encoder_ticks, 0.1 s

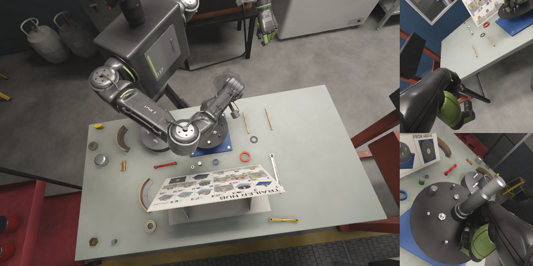R joints 84 6 -105 96 108 -101 -133, 308 -33 922, 2 0 -100, -71 -70 -1, 2, tips 18 34 106, 18 59 106, 6 43 73, -10 40 65, -21 39 59. L joints 53 111 -68 122 118 -41 -41, 318 403 1015, 1 1 -100, -76 65 0, 8, tips 18 -30 106, 18 -63 108, 7 -43 74, -10 -40 66, -22 -39 60. Torso joints 476. Base. Camera 580 -361 1761, -31 27 -91, 83 55 -11
3009,2118,850,3142,3277,903,530,2,18,34,106,18,59,106,6,43,73,-10,40,65,-21,39,59,2656,3308,1276,3437,3386,1576,1583,8,18,-30,106,18,-63,108,7,-43,74,-10,-40,66,-22,-39,60,476,0,0,2048

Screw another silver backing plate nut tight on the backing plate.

2996,2171,871,3131,3334,969,682,0,20,50,97,21,47,98,6,43,70,-10,41,63,-20,40,56,2656,3309,1278,3439,3386,1575,1586,7,18,-31,106,18,-63,107,7,-43,74,-10,-40,66,-21,-39,59,475,0,0,2048
